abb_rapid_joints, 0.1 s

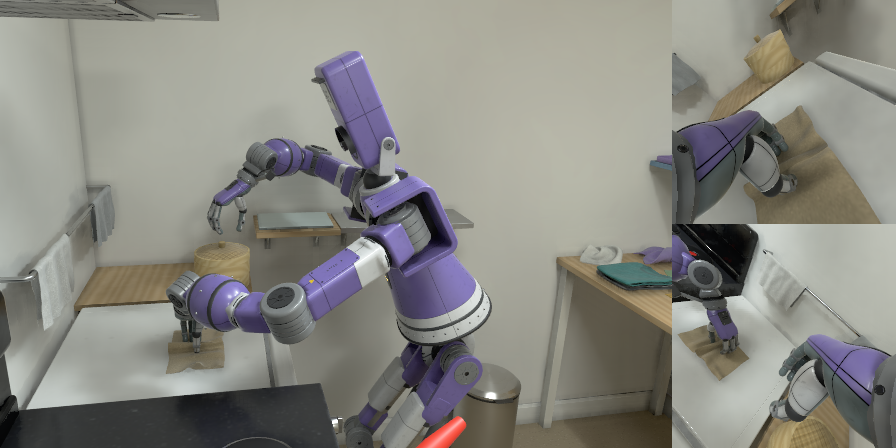R joints 127 72 -87 128 78 -71 42, 452 -213 251, 0 0 -100, 95 30 0, 39, tips 15 20 124, 21 74 126, 4 74 125, -13 75 122. L joints 85 27 -72 76 90 -59 -46, 534 13 15, 0 -1 -100, -11 99 -1, 38, tips 15 -23 123, 21 -76 125, 4 -76 125, -13 -76 122. Torso joints 449. Base. Camera 380 1310 724, -15 -95 -29, -99 15 2
T_ROB_R: MoveAbsJ [126.6,72.3,-87.0,128.2,78.5,-70.6,41.7], vmax, fine, tool0;
T_ROB_R: g_MoveTo 39.5;
T_ROB_R: Set_thumb [14.6,19.8,124.2];
T_ROB_R: Set_index [21.3,74.2,125.6];
T_ROB_R: Set_middle [4.0,74.4,125.3];
T_ROB_R: Set_ring [-12.6,74.7,121.8];
T_ROB_L: MoveAbsJ [85.5,26.9,-72.3,76.4,90.3,-59.0,-45.6], vmax, fine, tool0;
T_ROB_L: g_MoveTo 38.1;
T_ROB_L: Set_thumb [15.2,-23.1,123.5];
T_ROB_L: Set_index [20.6,-76.0,125.0];
T_ROB_L: Set_middle [4.3,-76.4,124.9];
T_ROB_L: Set_ring [-12.9,-75.6,121.7];
Set_torso [448.6];
Set_base [0.0,0.0,0.0];

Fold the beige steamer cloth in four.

T_ROB_R: MoveAbsJ [126.6,72.1,-87.0,128.0,78.5,-70.6,41.6], vmax, fine, tool0;
T_ROB_R: g_MoveTo 39.6;
T_ROB_R: Set_thumb [14.8,19.5,124.2];
T_ROB_R: Set_index [20.9,73.8,125.6];
T_ROB_R: Set_middle [4.0,74.5,125.3];
T_ROB_R: Set_ring [-12.6,74.8,121.8];
T_ROB_L: MoveAbsJ [85.2,27.0,-72.5,75.9,90.3,-59.2,-46.2], vmax, fine, tool0;
T_ROB_L: g_MoveTo 43.8;
T_ROB_L: Set_thumb [14.8,-16.5,124.8];
T_ROB_L: Set_index [20.6,-76.2,125.0];
T_ROB_L: Set_middle [4.3,-75.0,125.7];
T_ROB_L: Set_ring [-12.9,-75.7,121.7];
Set_base [0.0,-0.3,0.0];
